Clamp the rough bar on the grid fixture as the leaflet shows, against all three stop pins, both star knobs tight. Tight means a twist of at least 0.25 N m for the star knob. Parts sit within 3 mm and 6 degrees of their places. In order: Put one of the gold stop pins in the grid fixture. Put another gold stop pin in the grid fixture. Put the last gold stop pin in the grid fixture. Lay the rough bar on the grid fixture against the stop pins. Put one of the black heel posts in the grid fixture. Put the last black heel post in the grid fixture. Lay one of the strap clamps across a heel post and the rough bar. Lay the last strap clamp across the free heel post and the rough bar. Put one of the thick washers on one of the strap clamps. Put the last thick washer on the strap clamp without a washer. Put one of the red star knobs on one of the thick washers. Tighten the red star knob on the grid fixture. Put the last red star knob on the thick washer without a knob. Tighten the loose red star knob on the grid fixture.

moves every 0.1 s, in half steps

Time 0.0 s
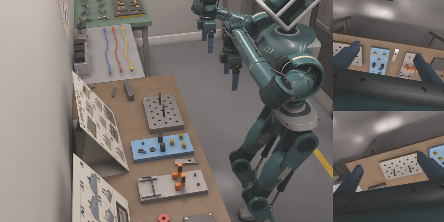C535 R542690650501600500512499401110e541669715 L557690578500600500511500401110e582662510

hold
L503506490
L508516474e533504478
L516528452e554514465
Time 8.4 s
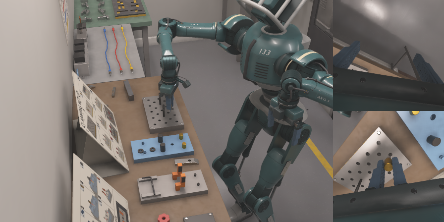C535 R500741611500600498465498406017e499682685 L596716526500600500548500412110e666687508

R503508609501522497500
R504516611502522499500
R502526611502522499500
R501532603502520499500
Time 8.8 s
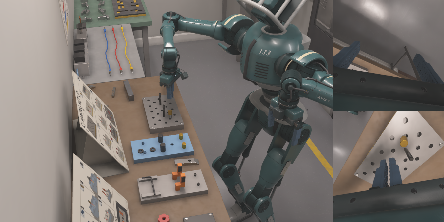C535 R501744634500600499450499413007e504685708 L596716526500600500548500412110e666687508

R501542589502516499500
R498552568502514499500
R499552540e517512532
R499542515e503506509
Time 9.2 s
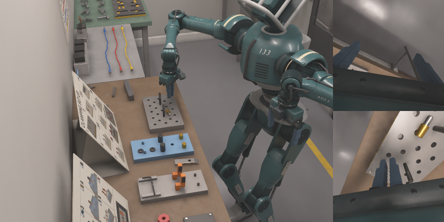C535 R501754649500600499442500419007e511689721 L596715526500600500548500412110e666687508

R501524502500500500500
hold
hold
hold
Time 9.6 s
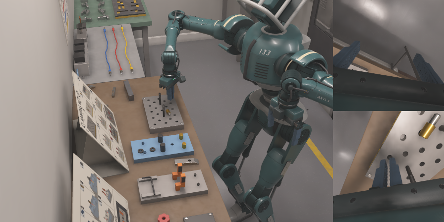C535 R501757649500600499442500419007e511689721 L596716526500600500548500412110e666687508

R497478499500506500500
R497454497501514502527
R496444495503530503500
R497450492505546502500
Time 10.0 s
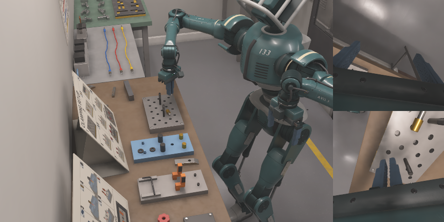C535 R501748648499600500430500429007e511687721 L596716526500600500548500412110e666687508

R497460491506554504500
R497472491506554504500
R499480492505554502500
R499484492505554502500e490488482
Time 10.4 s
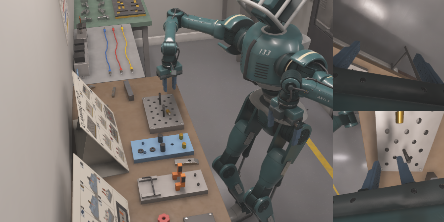C535 R501742646498600505407500462034e509685717 L596716526500600500548500412110e666687508

R499486492505554502500e490482478
R499490492507554502500e490486476
R499492492506554500500
R497492492506554500500
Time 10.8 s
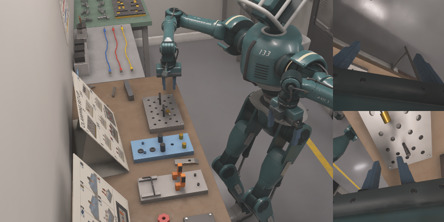C535 R500740643500599510400500501034e507682713 L596716526500600500548500412110e666688508

R500494494506554500500
R502498493506552500500
R499498492506552498500
R500498494506554498500
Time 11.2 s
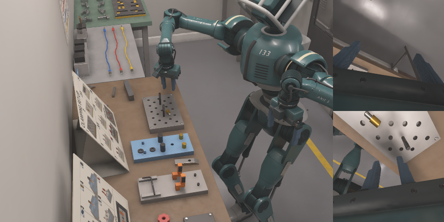C535 R500739641506599514408500540034e505682709 L596716526500600500548500412110e666688508

R502498493506554498500
R502498493505554496500
R501496491505554496500
R501496491505554496500
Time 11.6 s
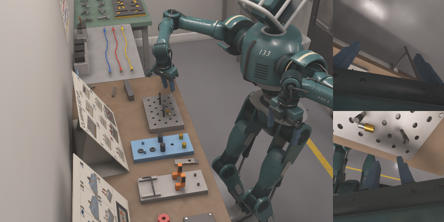C535 R500739639514598514431499573034e504682707 L596716526500600500548500412110e666688508

R501496489503554497500e499494496
R500498487502554495500e499494498
R502498487502554495500e499496498
R501498489502554495500
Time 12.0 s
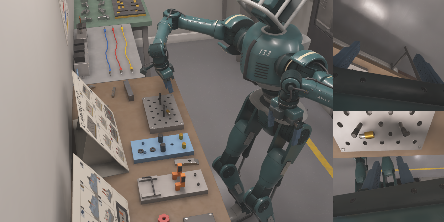C535 R500738636522597509465499594034e504681706 L596716526500600500548500412110e666687508

R501496489502554493500
R500498487502554493500
R497498486500552494500
R497498486498552494500
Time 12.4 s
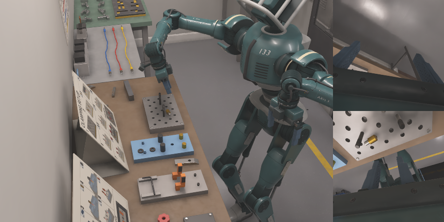C535 R499738633528596499504500600034e504682707 L596716526500600500548500412110e666687508

R498500488498554494500
R498500488500554494500
R498500488498554494500
R497500486498554494500
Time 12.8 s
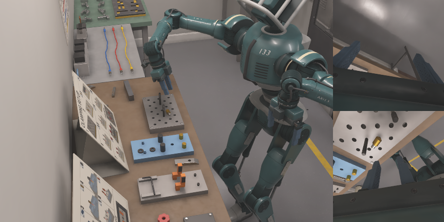C535 R497738631529595486543500590034e506683711 L596716526500600500548500412110e666687508

R499502485496554495500
R497502486496554495500e512496521
R496504489496554495500
R496504489496552495500
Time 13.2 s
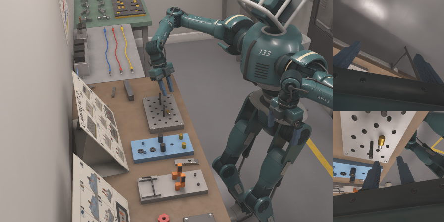C535 R496738628525593473575499566034e508683715 L596716526500600500548500412110e666688508

R496506489494554496500
R496508489495554498500
R496518489495550498500
R494530489495542498500
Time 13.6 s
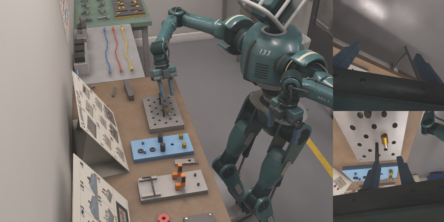C535 R495741627514591462594500534034e511684720 L596716526500600500548500412110e666688508

R492548494497526499500
R494560500
R496560501
R500546500
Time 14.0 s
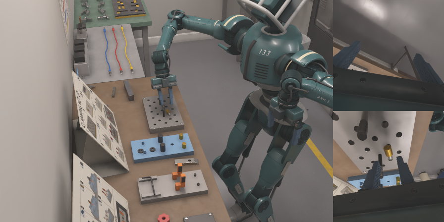C535 R494753626512591460596499527034e511688720 L596716526500600500548500412110e666688508

R502526499
hold
hold
hold
R501514497
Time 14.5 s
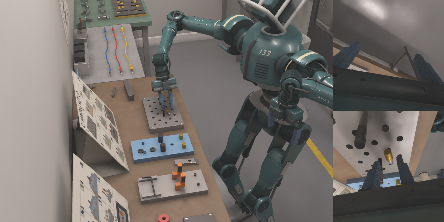C535 R494755626512591460596500527034e510689719 L596716526500600500548500412110e666688508

R502526495500498500500e493500492
R501530497
R500524500
R501516502
